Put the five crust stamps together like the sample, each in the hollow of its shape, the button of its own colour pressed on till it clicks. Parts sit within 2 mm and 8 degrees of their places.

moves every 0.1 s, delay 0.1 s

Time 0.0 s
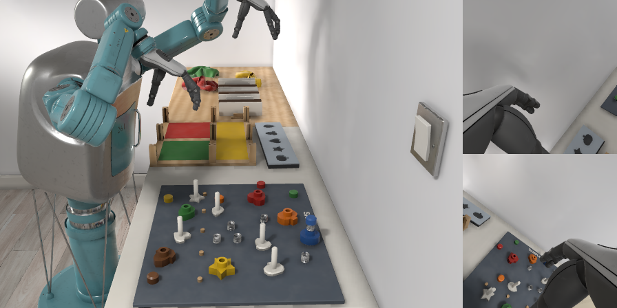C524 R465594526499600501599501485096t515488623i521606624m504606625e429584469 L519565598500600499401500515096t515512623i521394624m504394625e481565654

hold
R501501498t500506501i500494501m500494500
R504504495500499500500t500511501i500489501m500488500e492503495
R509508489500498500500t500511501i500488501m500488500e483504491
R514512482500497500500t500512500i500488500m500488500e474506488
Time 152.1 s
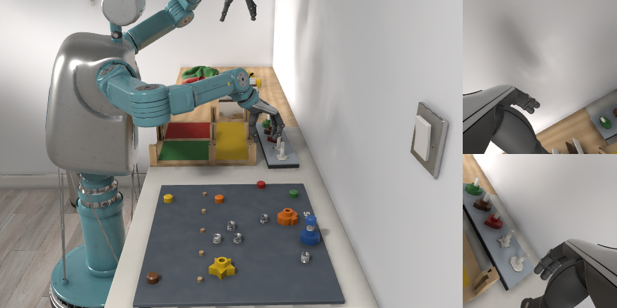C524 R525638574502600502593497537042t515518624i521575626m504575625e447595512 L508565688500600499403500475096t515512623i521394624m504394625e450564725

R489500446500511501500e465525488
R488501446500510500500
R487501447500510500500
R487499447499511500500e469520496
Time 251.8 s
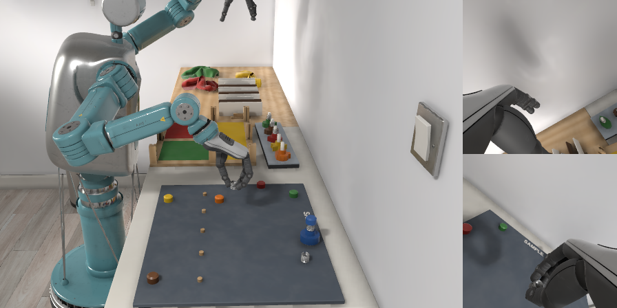C524 R504639510502600500599498488010t515534624i521558625m504560626e411612508 L508565688500600499403500475096t515512623i521394624m504394625e450565725

R517500550501498500500t499508498
R517500551501498500500e526490498
R518499552500497500500
R519499552500497500500
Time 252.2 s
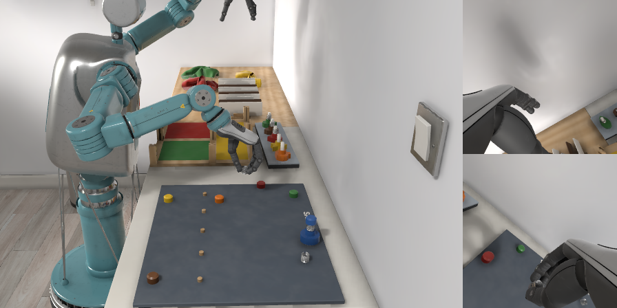C524 R511639531502600500600498491010t515534625i521558625m504560626e422607507 L508565688500600499403500475096t515512623i521394624m504394625e451565725

R518498552
R516499551501498500500
R516499550
R517500549500498500500
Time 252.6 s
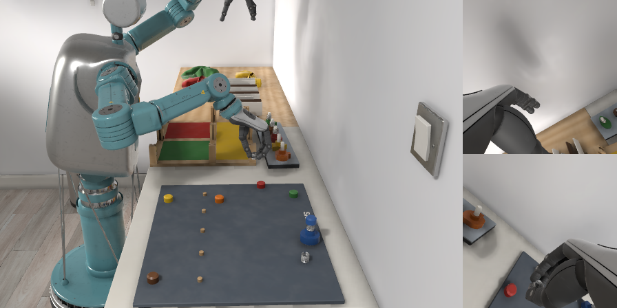C524 R519638553502600501600498494010t515534625i521558625m504560626e439600510 L508565688501600499403500475096t515512623i521394624m504394625e451565725

R518499549500497500500e543479517
R518499548
R517499546500498499500t500507498i500498499e540481522
R516501543500498499500t500508498
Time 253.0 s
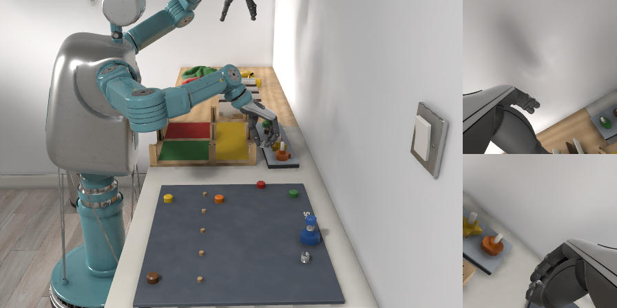C524 R526638573501600500600499497010t515534625i521558625m504560626e457591518 L507565688501600499403500475096t515512623i521394624m504394625e450564725

R516499540i500497499
R513499537501498500500t500506499i500499500m500496498
R511499534e525488524
R511501532500498500500
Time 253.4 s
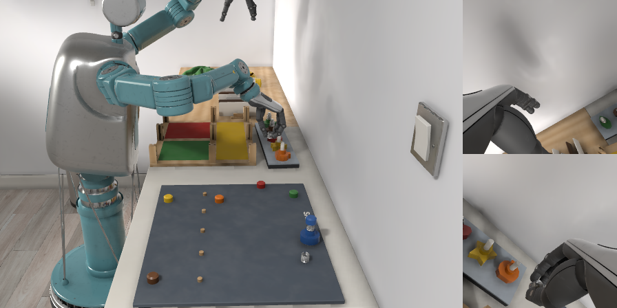C524 R532638589502600501600498499010t515534625i522558625m504560626e469587528 L507565688501600499403500475096t515512623i521394624m504394625e450565725

R512501531
R511501530500499500500
R510500527
R509500524
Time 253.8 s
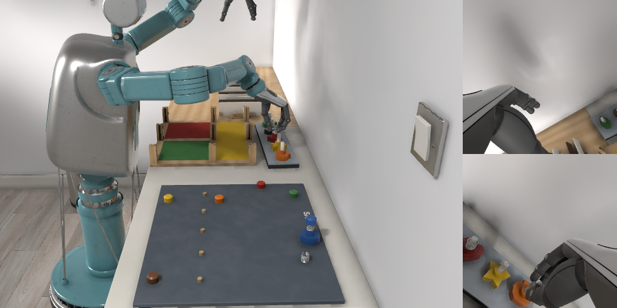C524 R537638602501600500600499501010t515534625i522558625m504560626e478584538 L507565688501600499403500475096t515512623i521394624m504394625e450565725

R508502521500499500500
R506503518
R505504515
R503507511
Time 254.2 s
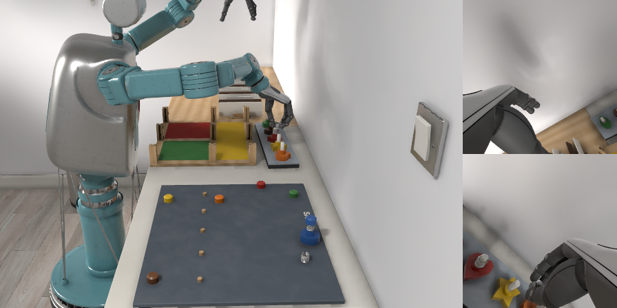C524 R540639611501600500600499502010t515534625i522558625m504560626e482584545 L508565688500600499403500475096t515512623i521394624m504394625e451565725

R502509506501500499500
R502509503
R502508501
R501507501
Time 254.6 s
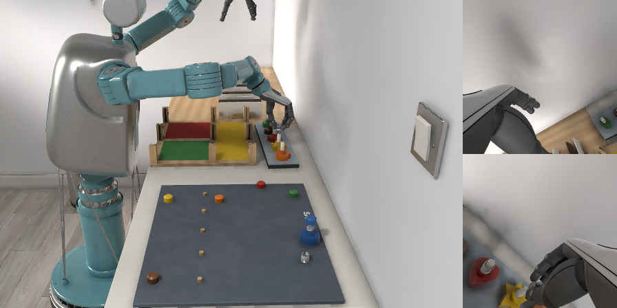C524 R541642613502600501600498502010t515534625i522558625m504560626e483586547 L508565688500600499403500475096t515512623i521394624m504394625e451565725

R500504501
R500502501
hold
hold
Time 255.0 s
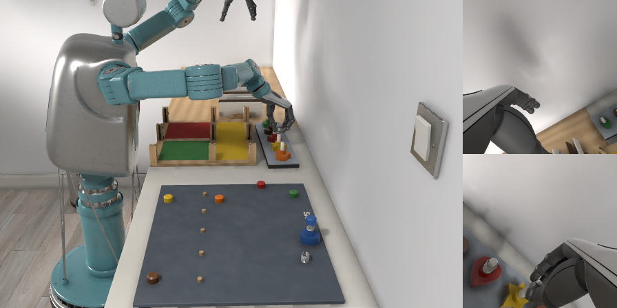C524 R541644613502600501600498502010t515534625i522558625m504560626e483586547 L508565688500600499403500475096t515512623i521394624m504394625e451565725

hold
R499501500e500496502
R499502501499500500500
R499501502
R500501502
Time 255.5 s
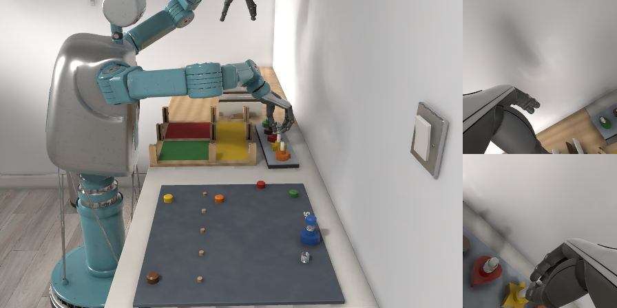C524 R541644614502600500600498502010t515534625i522558625m504560626e484585548 L507565688501600499403500475096t515512623i521394624m504394625e450565725

R501502501
R501502500
R500503500
R499503500
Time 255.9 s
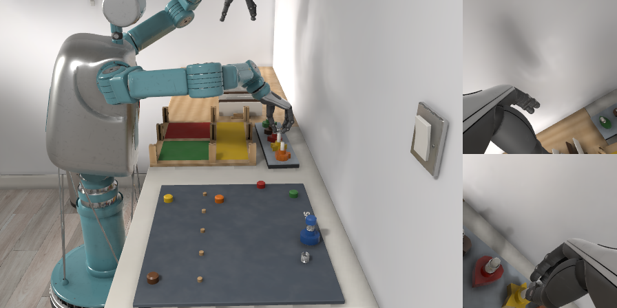C524 R541645614502600500600498502010t515534625i522558625m504560626e484586548 L508565688500600499403500475096t515512623i521394624m504394625e450565725

R499504500
R500504500
R501504501
R501504501t501506498
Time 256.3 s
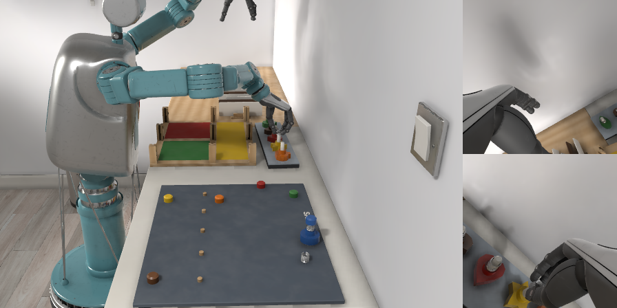C524 R541647614502600500600498502010t515534625i522558625m504560626e484586548 L508565688500600499403500475096t515512623i521394624m504394625e450565725

hold
hold
R500500500
hold
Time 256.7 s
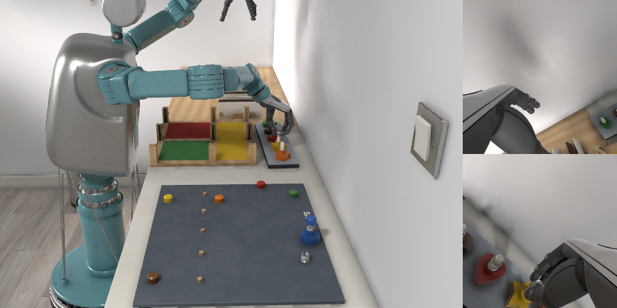C524 R541648614502600500600498502010t516534625i522559625m504560625e484587549 L508565688500600499403500475096t515512623i521394624m504394625e450565725

hold
R500502499
R500505499499500501500
R500507499
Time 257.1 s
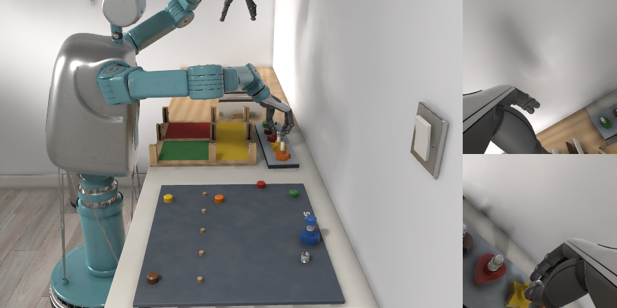C524 R541648614502600500600498502010t516534625i522559625m504560625e484587549 L508565688500600499403500475096t515512623i521394624m504394625e450565725

R500507500
R500506500
R500506500
R499505500t499505499i499498499
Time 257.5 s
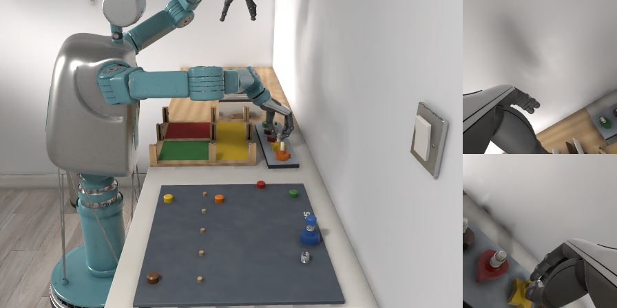C524 R541651614501600499600499502010t516534625i522559625m504560625e485588549 L508565688500600499403500475096t515512623i521394624m504394625e450565725

R499505500
R500503499
R500502499
hold
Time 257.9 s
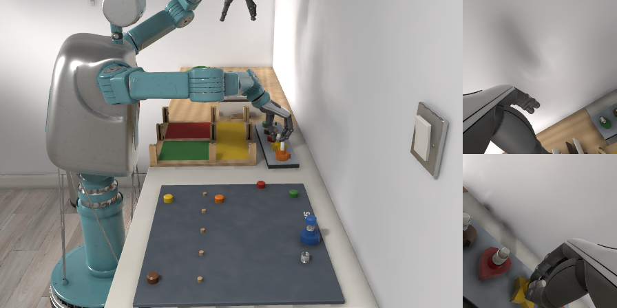C524 R541652614501600499600499502010t516534625i521558625m504560625e485589549 L508565688500600499403500475096t515512623i521394624m504394625e450565725

hold
Rt500503499i500499500m500498499
Rt500499500i500499500m500499500
Ri500501500m500501500
Rt500498500i500502500m500502500
Rt500498500i500503500m500503500
Rt500497500i500503500m500504500
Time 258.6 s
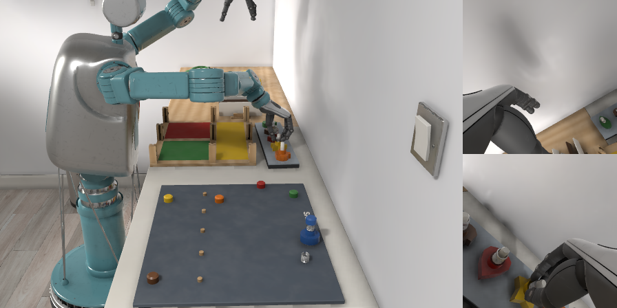C524 R541653614501600499600499502014t516532625i521560625m504561625e485589549 L508565688500600499403500475096t515512623i521394624m504394625e450565725

Rt500492500i500509500m500510500
Rt500490499i500511500m500513500
Rm500509500
Rm500503500
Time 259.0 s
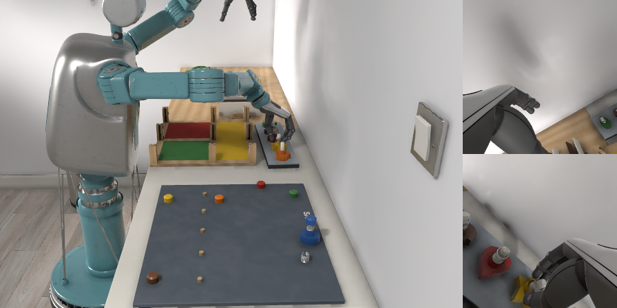C524 R541653614501600499600499502032t516524625i521569625m504572625e485589549 L508565688500600499403500475096t515512623i521394624m504394625e450565725

Rt500499500
hold
R501499500
R501496500
R500491500
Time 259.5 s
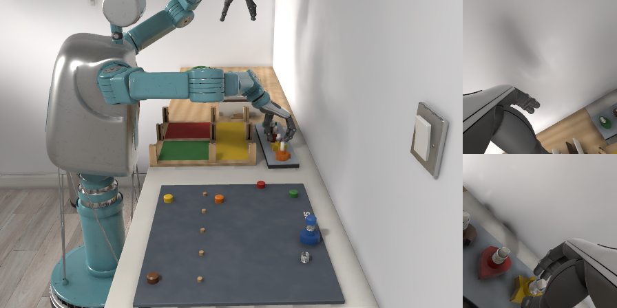C524 R541652614501600499600499502036t515521624i521572625m504573625e485589549 L508565688500600499403500475096t515512623i521394624m504394625e450565725

R500486500
R500482500
R500482501
R501485501
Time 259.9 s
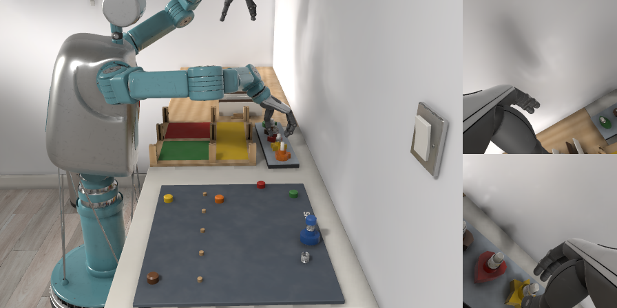C524 R541646614501600499600499502036t515521624i521572625m504573625e484586548 L508565688500600499403500475096t515512623i521394624m504394625e450565725

R501490500
R500494500
Re499496500
hold
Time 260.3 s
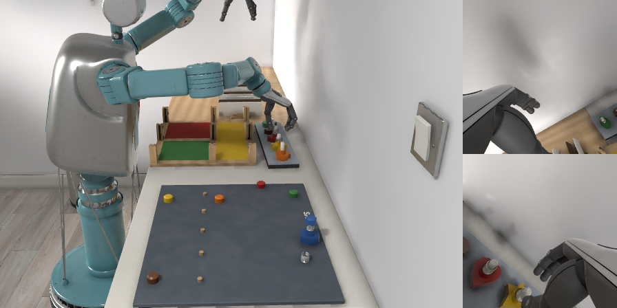C524 R541643614501600499600499502036t515521624i521572625m504573625e484585548 L508565688500600499403500475096t515512623i521394624m504394625e450565725

hold
hold
hold
hold
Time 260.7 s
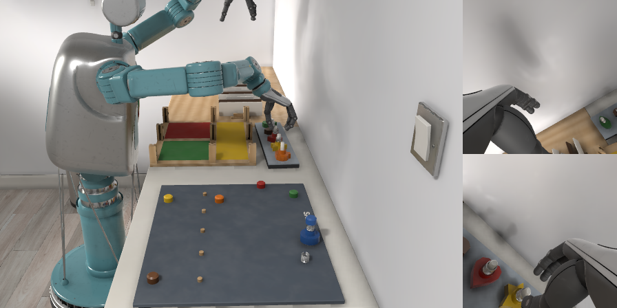C524 R541643614501600499600499502036t515521624i521572625m504573625e484584549 L508565688500600499403500475096t515512623i521394624m504394625e450564725

R500498498
R501496494500501500500
R501492488500502499500
R500490482500503499500
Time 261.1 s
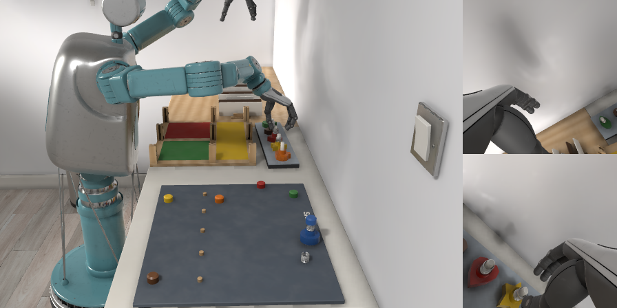C524 R541641612502600499600498500036t515521624i521572625m504573625e483584547 L508565688500600499403500475096t515512623i521394624m504394625e450564725

R499489475500504500500
R499490468500505500500
R499493460500507500500e483500475
R499497454500508499500
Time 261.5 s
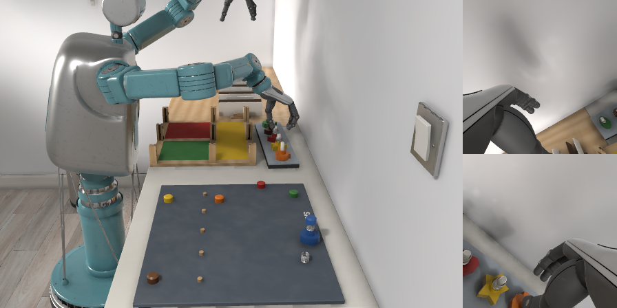C524 R541637599502600499600498493036t515521624i521572625m504573625e477584538 L508565688500600499403500475096t515512623i521394624m504394625e450565725

R500500449500509499500
R501501446500510500500
R501500445500510500500e476507475
R501500444499509499500
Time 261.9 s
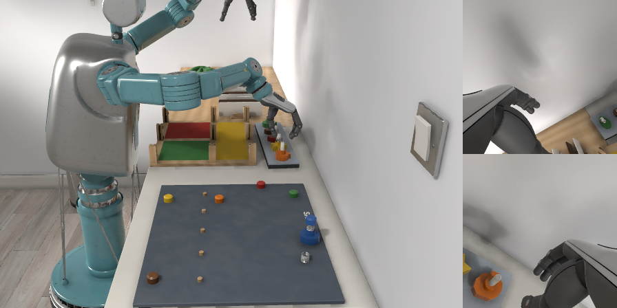C524 R541637577503600500598497480036t515521624i521572625m504573625e467587526 L508565688500600499403500475096t515512623i521394624m504394625e450565725

R500500445499509499500
R499500445500510499500
R500500445500510499500
R502501444500509499500
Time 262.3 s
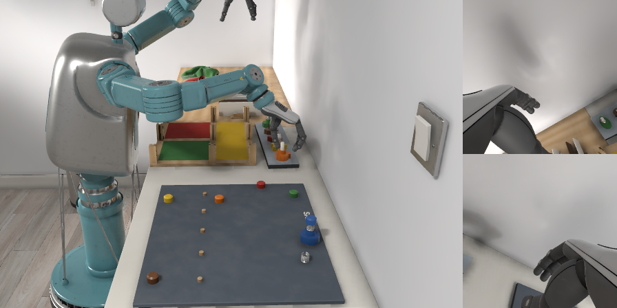C524 R541637554504600499594496466036t515521624i521572625m504573625e457592518 L508565688500600499403500475096t515512623i521394624m504394625e450565725

R502501445499509500500
R501501445499509500500
R500502447499510499500
R499503447500510499500
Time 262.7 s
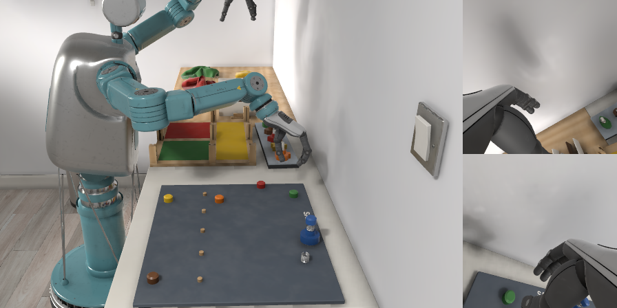C524 R541637531505600498589495454036t515521624i521572625m504573625e450595514 L508565688500600499403500475096t515512623i521394624m504394625e450565725

R499502447500509499500
R500501446499509499500
R501501446499509499500
R501501448499509499500
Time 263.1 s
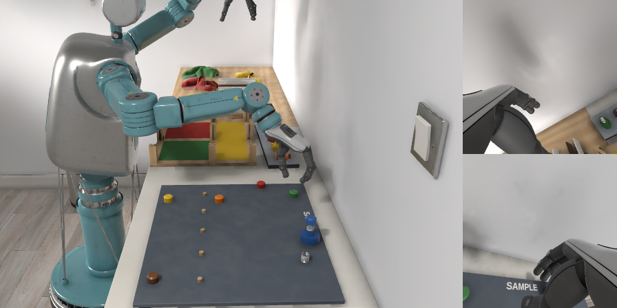C524 R541638508505600497582494443036t515521624i521572625m504573625e446596512 L508565688501600499403500475096t515512623i521394624m504394625e450564725

R501500450499509499500
R500499452499508499500
R501499456499508499500
R501500460499508499500
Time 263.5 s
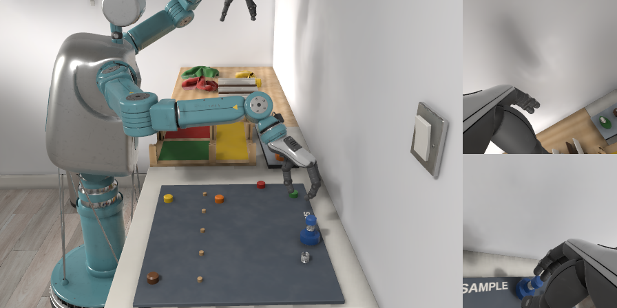C524 R542638488506600496574493434036t515521624i521572625m504573625e448596513 L508565688501600499403500475096t515512623i521394624m504394625e450564725

R501500464499507499500e510494505 Le499500500
R500501466499506500500
R500505469499505499500
R499512471
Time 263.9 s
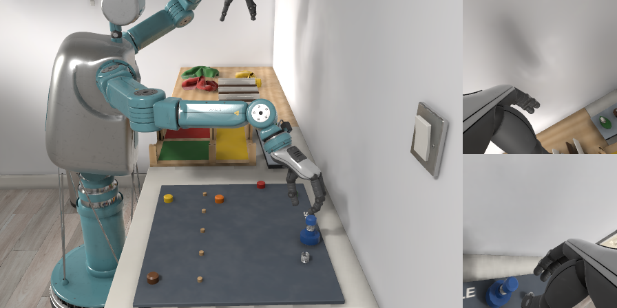C524 R542639474506600495568492427036t515521624i521572625m504573625e452594515 L507565688501600499403500475096t515512623i521394624m504394625e450564725

R500516475500502500500
R500518479500502500500
R500517483
R500516486499501499500
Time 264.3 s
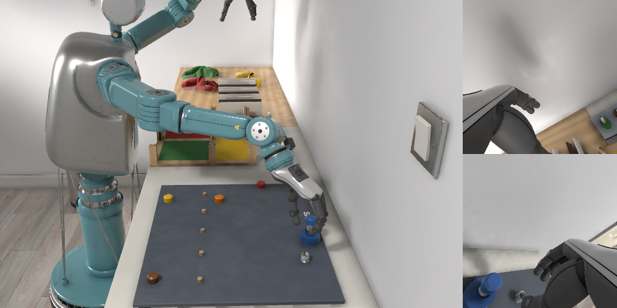C524 R541646465506600495566493426036t515521624i521572625m504573625e457596518 L508565688501600499403500475096t515512623i521394624m504394625e450564725

R500515490
R499515493
R499514496
R499512498500501500500
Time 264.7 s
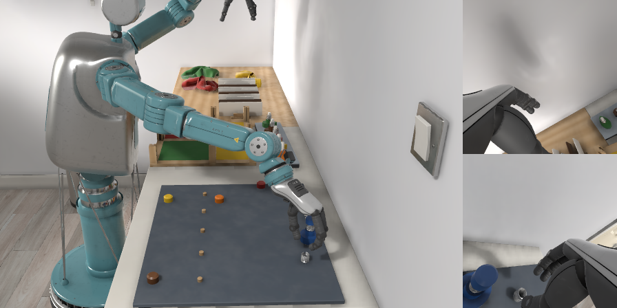C524 R541652461506600494566491425036t515521624i521572625m504573625e460599520 L508565688500600499403500475096t515512623i521394624m504394625e450564725

R499510499
R500508500
R500505500
R500503501
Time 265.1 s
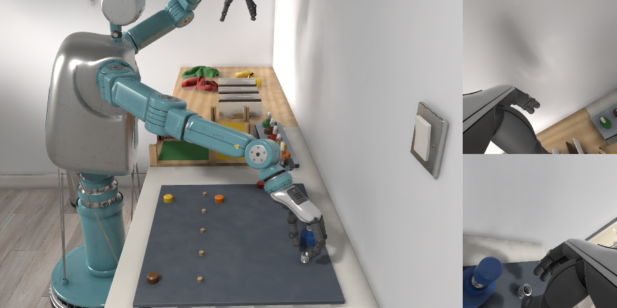C524 R541656461506600494565492425036t515521624i521572625m504573625e461600520 L508565688500600499403500475096t515512623i521394624m504394625e450564725

hold
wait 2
R500501500
R500503500
R501506500
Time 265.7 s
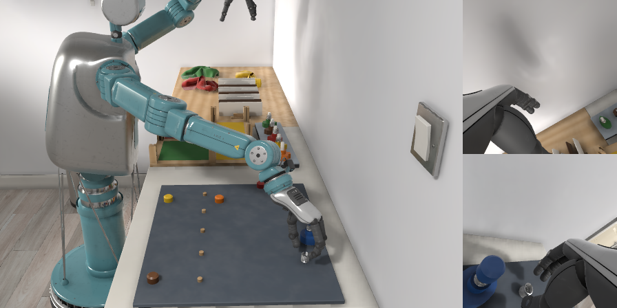C524 R541656461506600494565492425036t515521624i521572625m504573625e461600520 L508565688500600499403500475096t515512623i521394624m504394625e450564725

R501507500
R501509500
R500510500
R500508500
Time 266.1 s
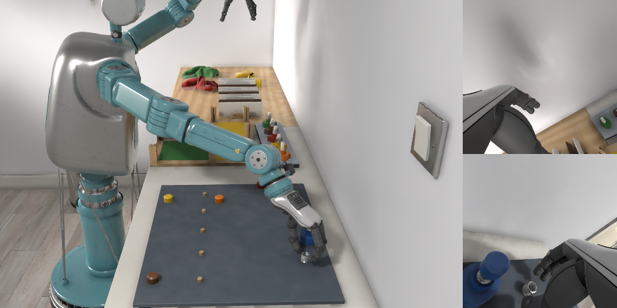C524 R541659461506600494565492425036t515521624i521572625m504573625e462602521 L508565688500600499403500475096t515512623i521394624m504394625e450564725

R501505500
hold
R500501500
hold
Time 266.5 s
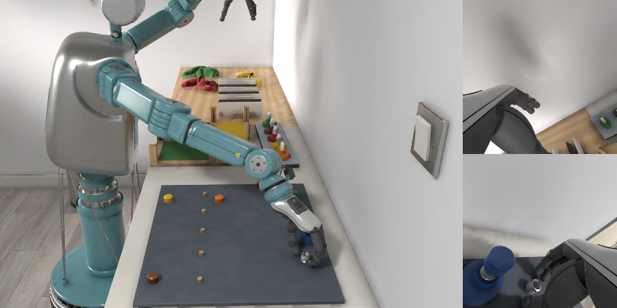C524 R541661461506600494565492425036t515522624i521572625m504573625e463603522 L508565688501600499403500475096t515512623i521394624m504394625e450564725

hold
Rt500505500i500496500m500495500
hold
Ri500496500m500495500
Rt500504500i500496500m500495500
